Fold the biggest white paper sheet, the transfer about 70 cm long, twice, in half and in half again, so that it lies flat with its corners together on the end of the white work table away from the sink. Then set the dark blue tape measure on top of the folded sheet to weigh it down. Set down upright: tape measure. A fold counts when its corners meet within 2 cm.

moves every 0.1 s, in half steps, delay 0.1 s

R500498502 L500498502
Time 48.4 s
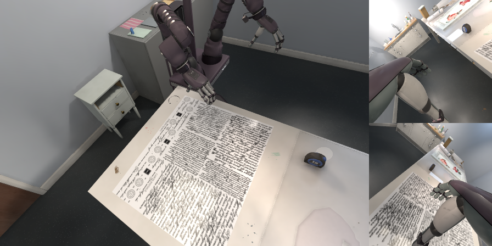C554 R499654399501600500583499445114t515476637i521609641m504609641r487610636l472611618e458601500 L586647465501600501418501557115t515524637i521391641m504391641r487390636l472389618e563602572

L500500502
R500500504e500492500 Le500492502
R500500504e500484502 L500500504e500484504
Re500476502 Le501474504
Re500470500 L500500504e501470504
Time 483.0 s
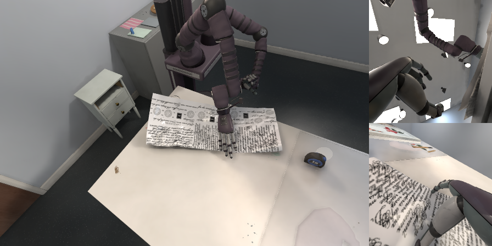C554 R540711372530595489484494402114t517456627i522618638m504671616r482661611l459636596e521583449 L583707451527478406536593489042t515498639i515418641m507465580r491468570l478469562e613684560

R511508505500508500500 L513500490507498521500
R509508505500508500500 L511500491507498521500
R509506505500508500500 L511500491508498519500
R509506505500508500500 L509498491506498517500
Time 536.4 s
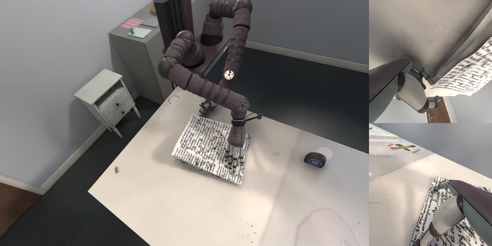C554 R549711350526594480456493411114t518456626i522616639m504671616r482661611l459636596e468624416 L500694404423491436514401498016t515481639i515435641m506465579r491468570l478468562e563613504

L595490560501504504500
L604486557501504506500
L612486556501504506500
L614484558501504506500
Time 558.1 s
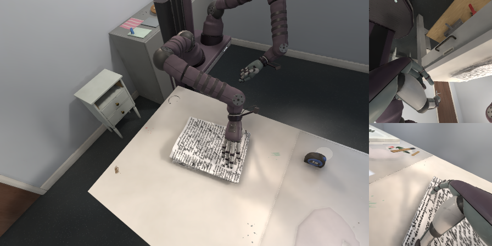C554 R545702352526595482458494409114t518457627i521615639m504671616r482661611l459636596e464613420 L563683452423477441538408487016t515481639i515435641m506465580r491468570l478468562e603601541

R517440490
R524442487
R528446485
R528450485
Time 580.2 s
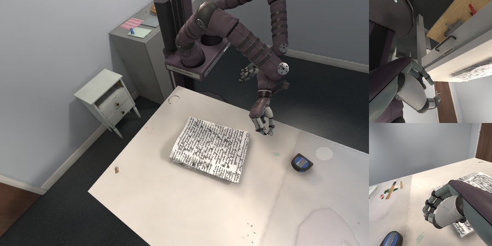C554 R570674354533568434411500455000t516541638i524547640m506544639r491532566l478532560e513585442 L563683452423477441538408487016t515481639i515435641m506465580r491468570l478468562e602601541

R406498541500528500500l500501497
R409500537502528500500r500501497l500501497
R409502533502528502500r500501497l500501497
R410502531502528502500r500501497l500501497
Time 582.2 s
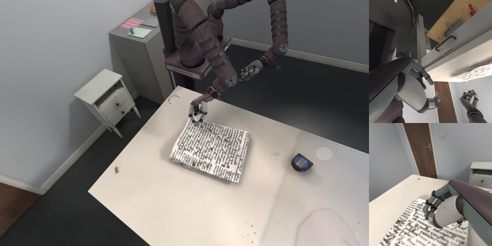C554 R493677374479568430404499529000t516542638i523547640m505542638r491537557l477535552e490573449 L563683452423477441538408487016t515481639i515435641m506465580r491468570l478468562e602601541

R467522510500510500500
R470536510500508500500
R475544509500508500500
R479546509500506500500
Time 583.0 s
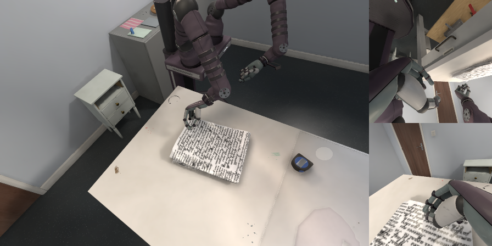C554 R484689376472568432407499537000t516542638i523547640m505542638r491537557l477535552e492578443 L563683452423477441538408487016t515481639i515435641m506465580r491468570l478468562e602601541

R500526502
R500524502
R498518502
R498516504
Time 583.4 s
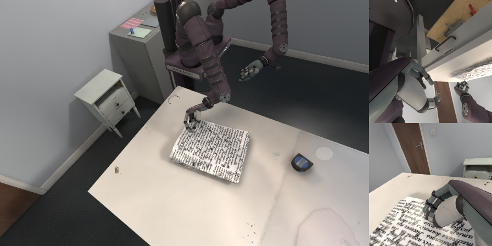C554 R484694376472568432407499537000t516542638i523547640m505542638r491537557l477535552e495581440 L563683452423477441538408487016t515481639i515435641m506465580r491468570l478468562e602601541

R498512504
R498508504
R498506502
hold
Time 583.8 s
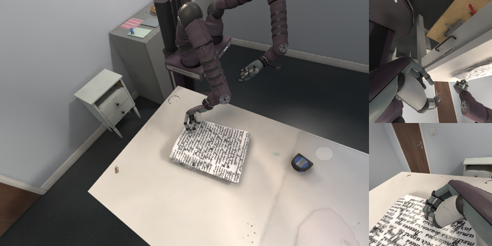C554 R484697376472568432407499537000t516542638i523547640m505542638r491537557l477535552e496583438 L563683452423477441538408487016t515481639i515435641m506465580r491468570l478468562e602601541

hold
hold
R508480503500498500500t502519492i497489495m500493496
R518464500500496500500t500502500i500503500m501508501r500498503l500499503
R526450499500494498500t499469505i503529503m502530504r501496508l500498505
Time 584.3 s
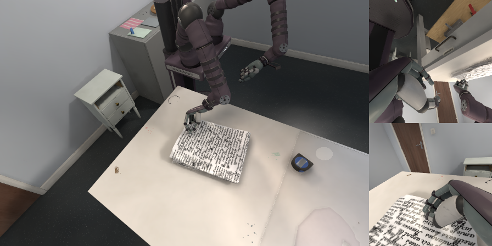C554 R484697376472568432407499537000t516542638i523547640m505542638r491537557l477535552e496583438 L563683452423477441538408487016t515481639i515435641m506465580r491468570l478468562e602601541

R531448498502494498500t499444503i501545502m501551503r500499509l501496508
R535448496502494498500t499447501i501542500r500498510l501497507
R539450493502492500500t500469496i498526497m499528498r500499506l500499506
R546460489500488500500m500512498l500500503
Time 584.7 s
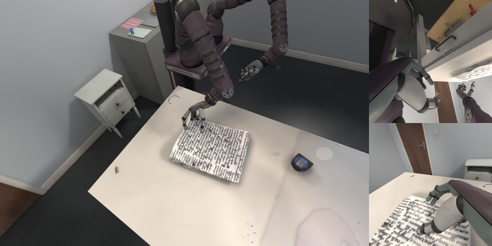C554 R489688375475569432406500534080t515494643i525590643m507589643r491534567l478531560e494578443 L563683452423477441538408487016t515481639i515435641m506465580r491468570l478468562e602601541

R552468488500486500500
R558476487500482500500
R564478486500482500500
R572480485500478500500
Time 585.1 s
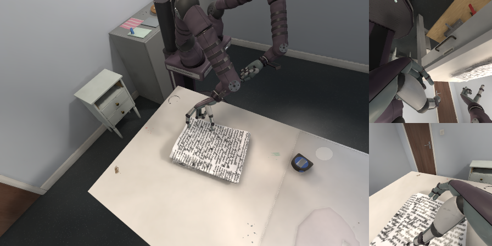C554 R499682372481569431403500526102t515484639i524600641m507600641r491532570l478531563e494576445 L563683452423477441538408487016t515481639i515435641m506465580r491468570l478468562e602601541

R581480482500478500500
R585482480500476500500
R591484479500476500500
R593486479500476500500
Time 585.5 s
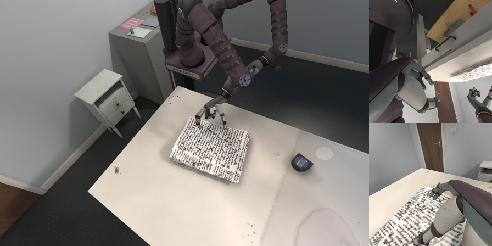C554 R513679369490570429401499513102t515484640i524600641m507600641r491532570l478531563e498577445 L563683452423477441538408487016t515481639i515435641m506465580r491468570l478468562e602601541

R597486478500476500500
R598488476500476498500
R598490474500476498500
R594492471500476500500
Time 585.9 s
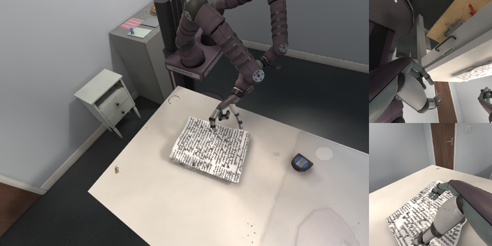C554 R533677363502570429400499497102t515484640i524600641m507600641r491532570l478531563e505580444 L563683452423477441538408487016t515481639i515435641m506465580r491468570l478468562e602601541

R592496469500474500500
R590498469500474500500
R589498469500476498500
R589500467500476498500
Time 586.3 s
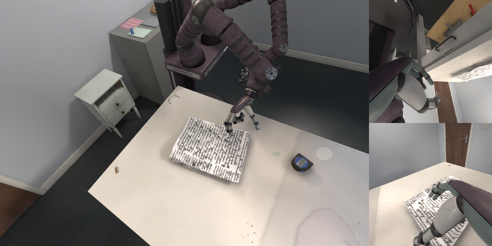C554 R548677358511571430401499483102t515484640i524600641m507600641r491532570l478531563e510583443 L563683452423477441538408487016t515481639i515435641m506465580r491468570l478468562e602601541

R587500464498478500500
R585502466498478500500
R583504468500478500500
R578504469500478500500
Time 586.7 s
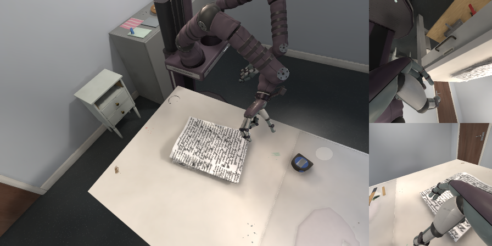C554 R566678351522571433405499469102t515484640i524600641m507600641r491532570l478531563e518590440 L563683452423477441538408487016t515481639i515435641m506465580r491468570l478468562e602601541

R576506469500480500500
R572508471500480498500
R568510472500480498500
R562510473500482500500
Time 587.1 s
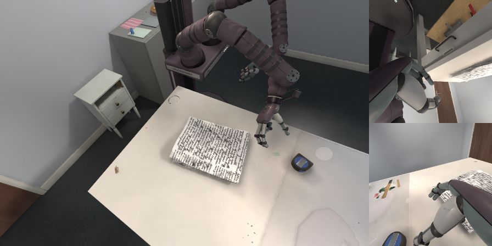C554 R579679346529572436409499458102t515484640i524600641m507600641r491532570l478531563e522595438 L563683452423477441538408487016t515481639i515435641m506465580r491468570l478468562e602601541

R559508475500484500500
R556508475500484500500
R554508474498486498500
R547508478498486500500
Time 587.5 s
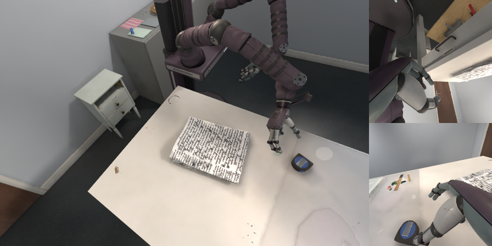C554 R590681341535572440414500449102t515484640i524600641m507600641r491532570l478531563e526602435 L563683452423477441538408487016t515481639i515435641m506465580r491468570l478468562e602601541

R540508483498488500500
R525504491500492500500
hold
hold
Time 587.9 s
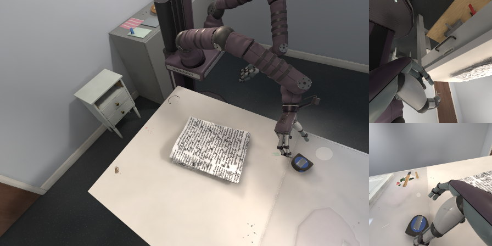C554 R598683337539572443418499443102t515484640i524600641m507600641r491532570l478531563e530608434 L563683452423477441538408487016t515481639i515435641m506465580r491468570l478468562e602601541

hold
R504504499
R509512491
R512522485500498500500
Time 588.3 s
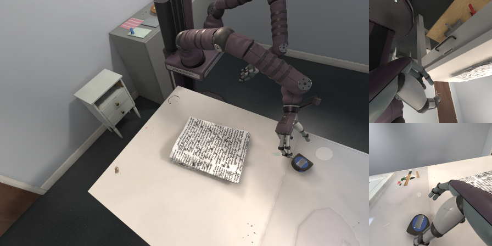C554 R599684337540572443418500443102t515484640i524600641m507600641r491532570l478531563e530609434 L563683452423477441538408487016t515481639i515435641m506465580r491468570l478468562e602601541

R514528484
R514532482498496500500
R516538482
R514542484498496500500
